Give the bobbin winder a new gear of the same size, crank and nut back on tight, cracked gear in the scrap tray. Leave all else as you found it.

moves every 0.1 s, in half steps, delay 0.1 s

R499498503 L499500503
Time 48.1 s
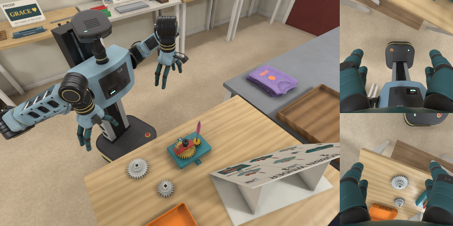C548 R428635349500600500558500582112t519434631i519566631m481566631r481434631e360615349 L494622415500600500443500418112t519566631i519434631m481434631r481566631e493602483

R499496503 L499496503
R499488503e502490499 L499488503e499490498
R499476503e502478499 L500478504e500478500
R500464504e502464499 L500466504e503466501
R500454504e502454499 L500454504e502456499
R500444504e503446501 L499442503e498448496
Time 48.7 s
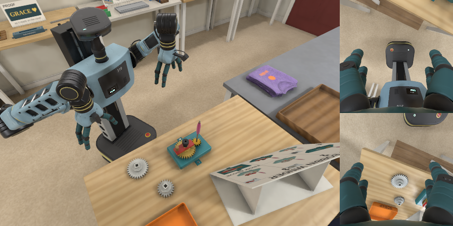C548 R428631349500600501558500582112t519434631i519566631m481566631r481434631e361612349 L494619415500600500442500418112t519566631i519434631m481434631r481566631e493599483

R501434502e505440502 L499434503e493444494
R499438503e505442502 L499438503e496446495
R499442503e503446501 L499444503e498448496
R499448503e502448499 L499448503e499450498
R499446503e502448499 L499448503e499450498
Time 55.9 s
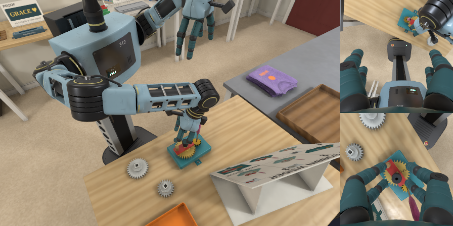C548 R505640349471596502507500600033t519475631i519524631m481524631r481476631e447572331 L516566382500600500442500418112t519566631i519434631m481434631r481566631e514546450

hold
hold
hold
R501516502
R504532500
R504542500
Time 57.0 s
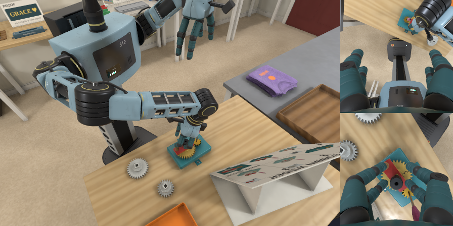C548 R505650349471596502507500600033t519475631i519524631m481524631r481476631e449576331 L515566382500600500442500418112t519566631i519434631m481434631r481566631e514546450

hold
hold
R496500502t500506500i500494500m500494500r500506500
Rt500512500i500488500m500488500r500512500
R498500501500498500500t500507500i500493500m500493500r500507500
Rt500510496i500484494m500484494r500516494
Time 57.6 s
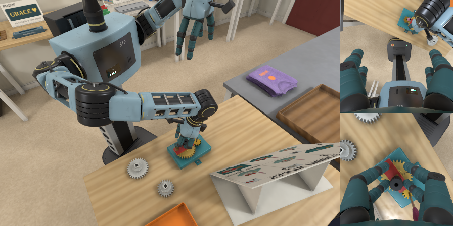C548 R505650349471596502507500600019t519483631i519518631m481519632r481481632e449577331 L516566382500600500442500418112t519566631i519434631m481434631r481566631e514546450

R499500503t500519489i500470482m500467481r500533481
R499500503500498500500t500529480i500457465m500453463r500547463
Rt500525482i500464467m500452458r500548458
Rt500522485i500469472m500452459r500548459
hold
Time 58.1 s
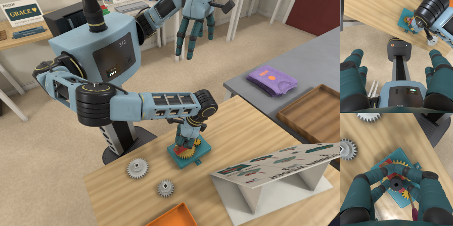C548 R505651349470596501505500600000t519493626i519502624m481517631r481483631e449577332 L515566382500600500442500418112t519566631i519434631m481434631r481566631e514546450

R498498501500496500500
R498498501500486500500
R499498498500472500500
R498498496500460500500
R498498496499452498500
R500498496500446500500
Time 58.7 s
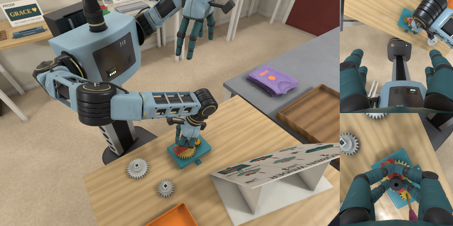C548 R505651349471596497491500600000t519493626i519503624m481516630r481483631e450577332 L515566382500600500442500418112t519566631i519434631m481434631r481566631e514546450

R500498496500442500500e503490507
R502498495500438500500
R502498495500436500500
R502498495500434500500
R502498495500432500500
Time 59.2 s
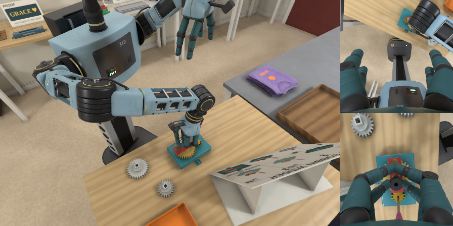C548 R506651347475596485450500586000t519493626i519503624m481516630r481483631e450575333 L515566382500600500442500418112t519566631i519434631m481434631r481566631e514546450

R505498496500432500500
R505498496500432500500
R506498498500430500500
R506498498500434500500
R504498498500452500500
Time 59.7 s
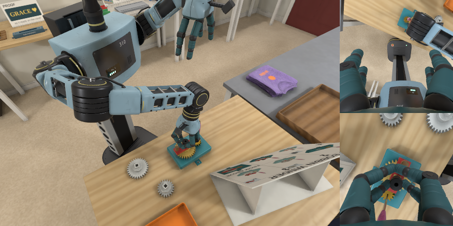C548 R507651346485596475413500550000t519493626i519503624m481516630r481483630e448573331 L515566382500600500442500418112t519566631i519434631m481434631r481566631e514546450

hold
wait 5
Rt500521486i500470474m500454462r500546461
Rt500511494i500482488m500465478r500535478
Rt500494503i500506503m500490496r500510496
Rt500483505i500520506m500507500r500494500
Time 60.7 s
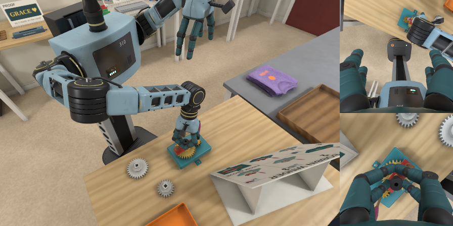C548 R508651345491596472405500530000t519493626i519503624m481516630r481483630e447573330 L515566382500600500442500418112t519566631i519434631m481434631r481566631e514546450

Rt500484505i500521507m500508501r500492501
Ri500517505m500508501r500492501
hold
Rm500502500r500499500
R497498503504500498500m500499500
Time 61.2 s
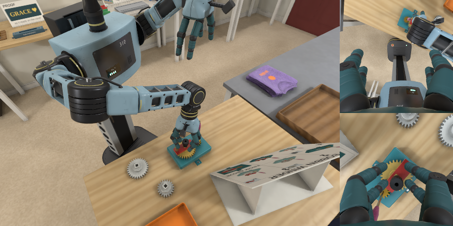C548 R508650345491596472405500531030t519477631i519522631m481525631r481475631e447573330 L516566382500600500442500418112t519566631i519434631m481434631r481566631e514546450

R498496505510500494500m500499500
R499496507518500490500
R499494509523500488500
R499494509526500489500
R500494511528498488500
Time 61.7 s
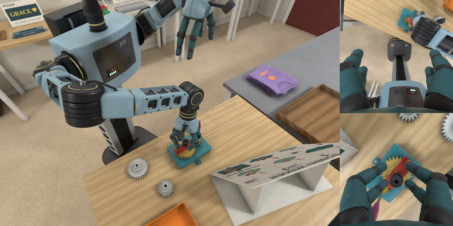C548 R508650346495598480405502531031t519476631i519523631m481524631r481476631e444573327 L516566382500600500442500418112t519566631i519434631m481434631r481566631e514546450

R500494511528498488500
R501494508527500487500
R501494508523500488500
R500496506516500491500
hold
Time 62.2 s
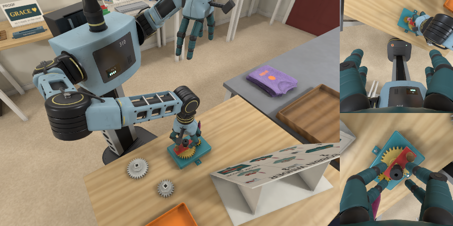C548 R509649349504600500405504531031t519476631i519524631m481524631r481476631e437575321 L515566382500600500442500418112t519566631i519434631m481434631r481566631e514546450

hold
hold
hold
R498502501503548503500t500503500i500497500m500497500r500503500
R498504501508594503500t500505500i500494500m500490500r500510500e504490505
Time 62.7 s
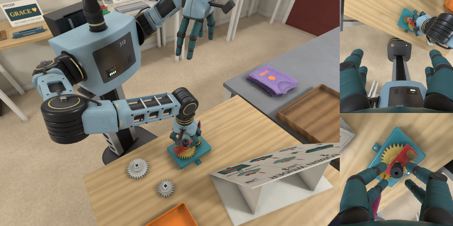C548 R509649349506600504405505532031t519476631i519523631m481524631r481476631e436576320 L515566382500600500442500418112t519566631i519434631m481434631r481566631e514546450

R498506501510630504500t500505500m500495500r500505500
R498506501510638504500t500505500i500494500m500495500r500505500
R496506502510640504500t500505500i500495500m500496500r500504500
R498506501509640505500t500509497i500486495m500485495r500515495
R498506501509640507500t500503500i500497500m500497500r500503500
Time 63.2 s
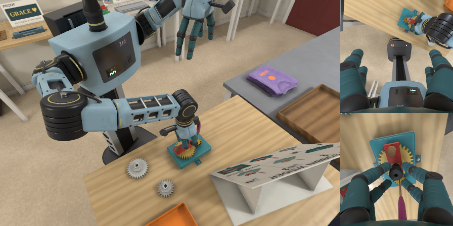C548 R509650349507600505472498596016t519484631i519516631m481516631r481484631e436574320 L515566382500600500442500418112t519566631i519434631m481434631r481566631e514546450

R499506503509640507500t500512495i500481492m500482492r500518492e509486511
R498506501508640508500t500498501i500504502m500504502r500496502
R499504503508634508500r500495502
R498502501504594505500m500508503
R498500501503548501500
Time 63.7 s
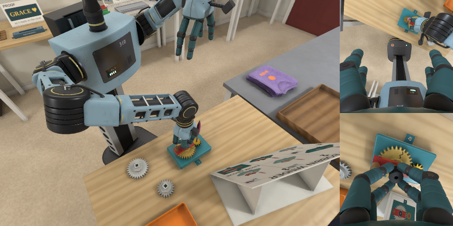C548 R509652349506600504569493572007t519487630i519511630m481511630r481489630e438571322 L516566382500600500442500418112t519566631i519434631m481434631r481566631e514546450

hold
Rm500501500
hold
Rt500504500i500495500m500495500r500505500
hold
Rt500504500i500495500r500505500
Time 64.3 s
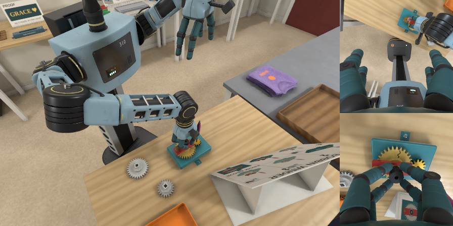C548 R509652349506600504577493563010t519487631i519513631m481514631r481487631e438570323 L515566382500600500442500418112t519566631i519434631m481434631r481566631e514546450

Rt500504500i500495500m500495500r500505500
Rt500504500i500495500m500495500r500505500
Rt500504500m500495500r500505500
R498498501500492500500t500501500i500499499m500499499r500502499
R499498503497450499500t500503498i500494497m500494497r500506497
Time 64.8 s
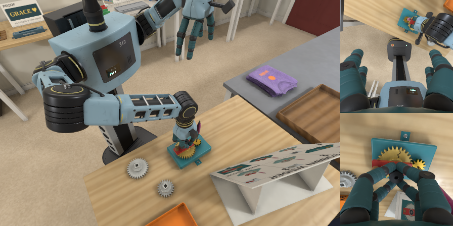C548 R509652349506600504577493563000t519492631i519507632m481507631r481493632e438570323 L515566382500600500442500418112t519566631i519434631m481434631r481566631e514546450

R499498503494404496500t500504498i500492496m500493496r500508496
R498498501491370495500t500504498m500492496r500508496
R498500501491356495500t500506498i500490496m500490496r500510496
R498500501491354495500t500506497i500488494m500489495r500512494
R499500503491352495500t500507497i500487494m500488495r500513494e501514497
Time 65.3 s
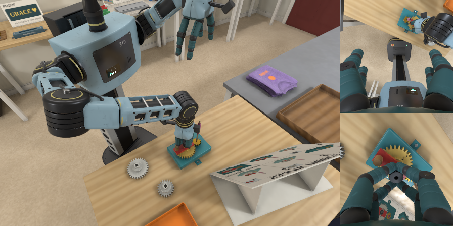C548 R509652349506600504520495598000t519494630i519506631m481506630r481494631e437573321 L515566382500600500442500418112t519566631i519434631m481434631r481566631e514546450

R499500503491352493500t500508496i500485492m500487493r500515492
R499498503491352493500t500509496i500484492m500485493r500516492
R498498501491354493500
R498500501491354495500
R499498503491352495500
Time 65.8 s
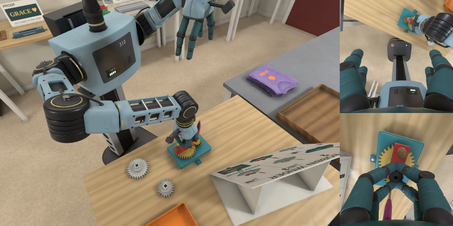C548 R509652349506600504420502560000t519494630i519505631m481505630r481494631e437576320 L515566382500600500442500418112t519566631i519434631m481434631r481566631e514546450

R499498503491352495500e502510499
R501498502491352493500
R499498503491354493500m500486492
R499498503491354493500
R499500503491352495500
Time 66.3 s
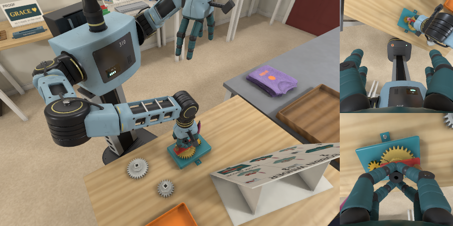C548 R509652349506600504411507454000t519494630i519506631m481505630r481494631e437579319 L515566382500600500442500418112t519566631i519434631m481434631r481566631e514546450

R499500503491352495500e503506501
R499498503491360495500
R499498503494402496500
hold
hold
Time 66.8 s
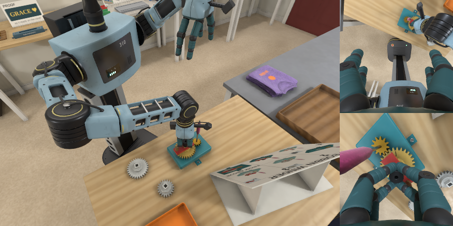C548 R509652349506600503495504400000t519495630i519506631m481505630r481494631e437580319 L515566382500600500442500418112t519566631i519434631m481434631r481566631e514546449

hold
hold
R498496501504550500500t500508496m500486493
R498494501507600501500t500504497i500489494m500491495r500511494
R498494501510636502500t500497500i500500498m500501499r500500498
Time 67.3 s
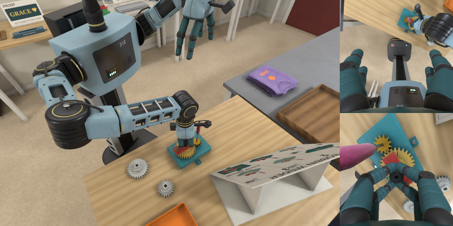C548 R509652349506600504494504400000t519494630i519505631m481505630r481494631e436581319 L515566382500600500442500418112t519566631i519434631m481434631r481566631e514546449

R498494501510644504500t500493501i500508500m500510501r500491501
R499494503510646504500t500491502i500513502m500509501r500489502e501490502
R499496503511646506500t500493501i500512502m500507501r500490502
R499498503509646507500t500497500
R498500501509648507500t500499500i500502500r500498500e505486507
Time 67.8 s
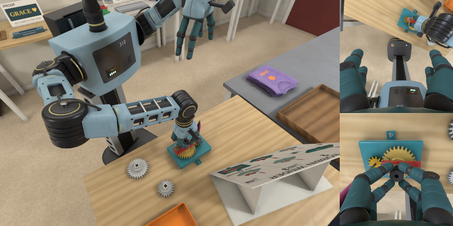C548 R509651349507600505410509457010t519487631i519513631m481512631r481488631e436579319 L515566382500600500442500418112t519566631i519434631m481434631r481566631e514546450

R498498501509648507500i500499500
R498498501511648506500
R496498502511646506500
R499500503509646507500
R499500503509646507500e506484508
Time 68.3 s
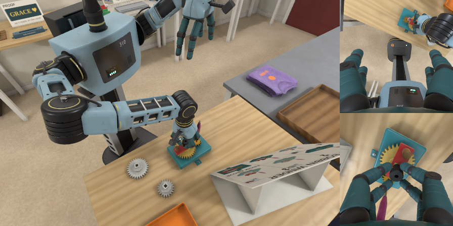C548 R509651349507600505422503563013t519486631i519514631m481514631r481486631e436576319 L515566382500600500442500418112t519566631i519434631m481434631r481566631e514546450

R499500503509646507500
R498500501509646507500
R498502501509648507500
R498502501509648507500
R499504503508638508500
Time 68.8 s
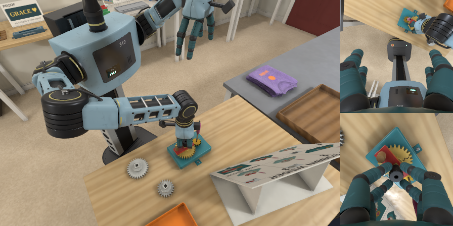C548 R509651349507600504522495597012t519486631i519514631m481514631r481486631e437573321 L515566382500600500442500418112t519566631i519434631m481434631r481566631e514546450

R499502503504596505500e509488511
R499500503503550501500
hold
R498500501
hold
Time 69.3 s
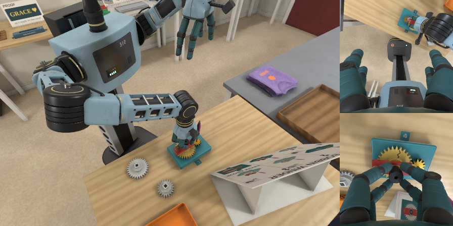C548 R509652349506600504577493563012t519486631i519514631m481514631r481486631e438570323 L516566382500600500442500418112t519566631i519434631m481434631r481566631e514546449

hold
hold
Rt500504500i500495500m500495500r500505500
R498498501
Rt500505500m500495500
Rt500505500i500495500m500495500r500505500
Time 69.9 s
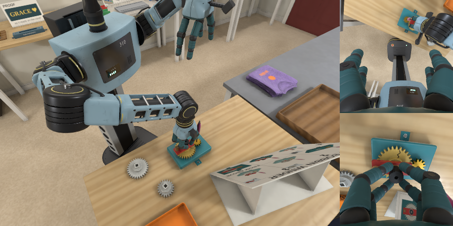C548 R509652349506600504577493563007t519488631i519511631m481511631r481489631e438570323 L515566382500600500442500418112t519566631i519434631m481434631r481566631e514546449

Rt500505500i500495500m500495500r500505500
Rt500505500m500495500r500505500
R499498503498474501500t500501499i500498499m500497499r500502499
R499498503495426498500t500504497i500493496m500493496r500507496
R498500501494384496500t500506496i500489494m500489494r500511494
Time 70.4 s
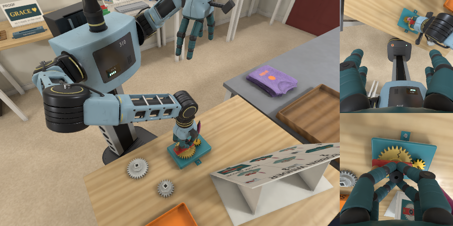C548 R509652349506600504575493566000t519493631i519508632m481507632r481492632e438570323 L515566382500600500442500418112t519566631i519434631m481434631r481566631e514546449

R498498501491360495500t500509497i500486494m500487494r500514494
R498498501491354495500t500509497i500486494m500486494r500515494
R498498501491352495500i500485493m500485493r500516493e500514496
R499498503491352495500t499509496i500484492m500484492r500516492
R498498501491352493500
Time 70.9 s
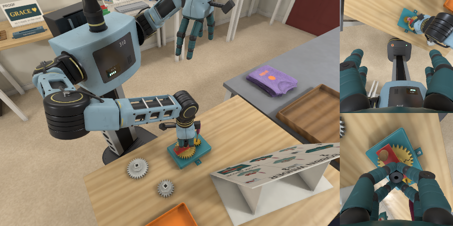C548 R509652349506600504486497599000t519497630i519504630m481505631r481494631e437574321 L515566382500600500442500418112t519566631i519434631m481434631r481566631e514546450

R499500503491354493500
R499500503491354495500t500508496i500485492
R499498503491354495500
R499498503491352495500e502510499
R501498502491352493500
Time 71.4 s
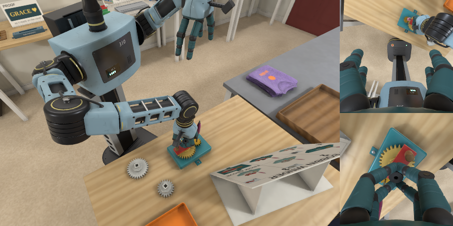C548 R509652349505600504405504531000t519496630i519505630m481505631r481494631e437578320 L515566381500600500442500418112t519566631i519434631m481434631r481566631e514546450

R499500503491352493500
R499500503491354495500
R499500503491354495500
R499500503491352495500
R499498503491352495500e500504500
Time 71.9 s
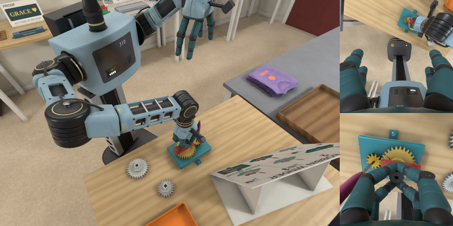C548 R509652349505600504431506428000t519496630i519506631m481505631r481494631e437580319 L515566382500600500442500418112t519566631i519434631m481434631r481566631e514546450

R498500501493380494500
R498500501497428497500
R498498501499470498500
Rt500507497i500485493m500487493r500514493
Rt500506497i500488494m500489494r500512494
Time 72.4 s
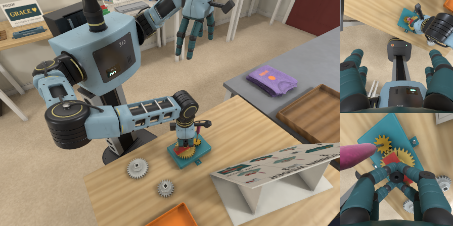C548 R509652349506600504501504400000t519496630i519507631m481505631r481494631e436581319 L515566382500600500442500418112t519566631i519434631m481434631r481566631e514546450

hold
R498498501500526500500t500504498i500489495m500491495r500510495
R498496501505574502500t500499499i500496497m500498498r500503497
R498494501508618503500t500493500i500504499m500506500r500495499
R498494501510640504500t500492501i500508500m500508500r500492500
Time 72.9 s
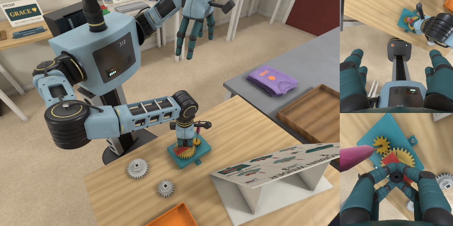C548 R509651349506600504485505401000t519494630i519506631m481506631r481494631e436580319 L515566382500600500442500418112t519566631i519434631m481434631r481566631e514546450

R499494503510646504500t500493501
R499496503510646504500r500495501e502486504
R499498503509646505500
R498498501509646507500
R498498501511648506500
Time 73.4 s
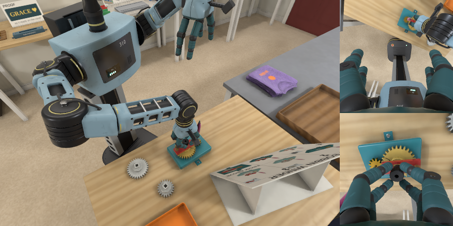C548 R509651349507600505406508467012t519486631i519514631m481513631r481486631e436578319 L515566382500600500442500418112t519566631i519434631m481434631r481566631e514546450

R498498501511648506500
R498500501509646507500
R499500503509646507500e508484510
R499498503509646507500
R499498503511648506500
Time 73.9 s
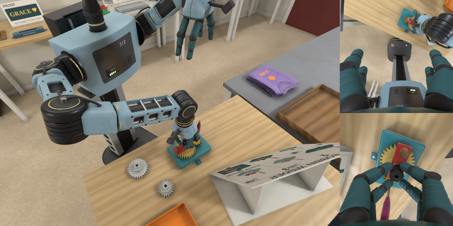C548 R509651349507600504430502571013t519486631i519514631m481514631r481486631e436576320 L515566382500600500442500418112t519566631i519434631m481434631r481566631e514546450

R498500501511648506500
R498502501509648507500
R498502501509646507500
R498504501508646508500e510482513
R499502503507620506500
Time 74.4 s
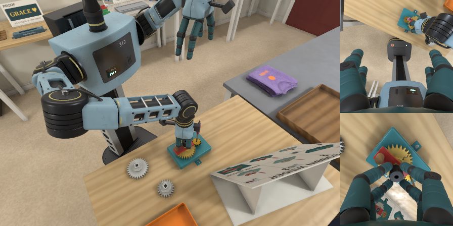C548 R509651349507600504533494594013t519486631i519514631m481514631r481486631e437573321 L515566382500600500442500418112t519566631i519434631m481434631r481566631e514546450

R499502503504572505500
R498500501503530501500
hold
hold
hold
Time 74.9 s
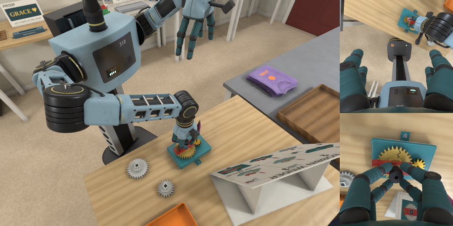C548 R509652349506600504577493563013t519486631i519514631m481514631r481486631e438570323 L515566382500600500442500418112t519566631i519434631m481434631r481566631e514546450

Rt500505500i500495500m500496500r500505500
R499498503
Rt500505500i500495500m500496500r500505500
Rt500505500i500495500m500496500r500505500
Rt500505500i500495500m500496500r500505500
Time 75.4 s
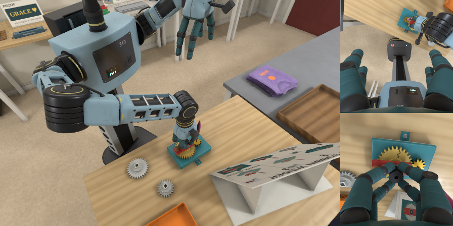C548 R509652349506600504577493563003t519491631i519510631m481510631r481490631e438570323 L515566382500600500442500418112t519566631i519434631m481434631r481566631e514546450

Ri500495500m500496500r500505500
R498498501497474499500t500501500i500498500r500502500
R498498501495426498500t500504498i500494497m500495498r500506497
R499500503492384497500t500506497i500490495m500492496r500509495
R499500503491360495500t500507496i500489494m500491495r500511494
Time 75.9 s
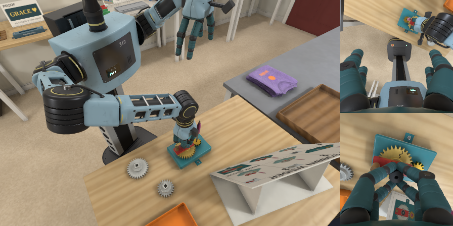C548 R509651349506600504559494581000t519494631i519507632m481507631r481493631e438571322 L515566382500600500442500418112t519566631i519434631m481434631r481566631e514546450

R499500503491354495500t500507496i500488494m500490495r500512494
R498498501491352495500t500509496i500486493m500488494r500514493
R498498501491352495500t499509496i500484492m500487493r500515492e501512497
R498498501491352495500t499510496i500483492m500486493r500516492
R498498501491354495500
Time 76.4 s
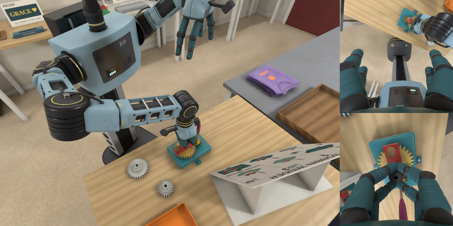C548 R509652349505600504454499589000t519496630i519507631m481506630r481495631e437575321 L515566382500600500442500418112t519566631i519434631m481434631r481566631e514546450

R499498503491354495500
R501498502491354493500
R499498503492352492500i500483491
R499498503493352494500
R499498503491352495500e502510499
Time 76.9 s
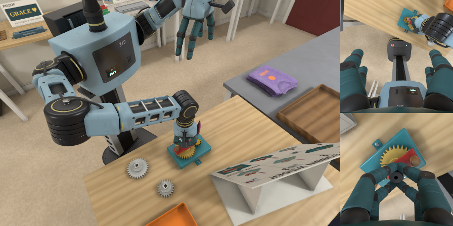C548 R509651349506600504400506498000t519496631i519507631m481506630r481495631e437578320 L515566382500600500442500418112t519566631i519434631m481434631r481566631e514546450

R499498503491352495500
R499498503491352493500
R499500503491354493500
R499498503491354493500
R498500501494380496500e503504501
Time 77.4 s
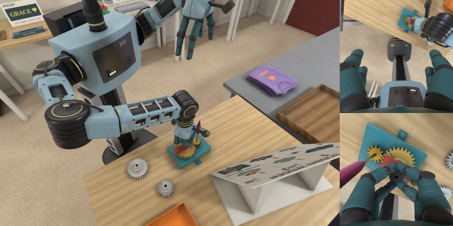C548 R509651349506600504459506409000t519496631i519507631m481506630r481495631e437580319 L515566382500600500442500418112t519566631i519434631m481434631r481566631e514546450

R498500501497426497500
hold
Rt500508496i500485493m500488495r500513494
Rt500506497i500488494m500490496r500511495
hold
R499498503501528502500t500505497i500489495m500492496r500509495
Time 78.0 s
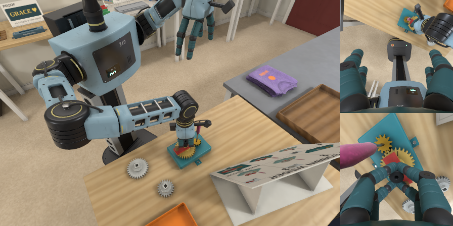C548 R509651349506600504501504400000t519496631i519507631m481506630r481495631e436581319 L515566382500600500442500418112t519566631i519434631m481434631r481566631e514546450

R499496503505574502500t500499499i500496497m500498498r500502498
R498494501508618503500t499493500i500505499m500505500r500494500
R498492501510640502500t499492500i500508500m500507500r500491500
R498494501510646504500m500506501
R499496503510646504500r500495501e502486504
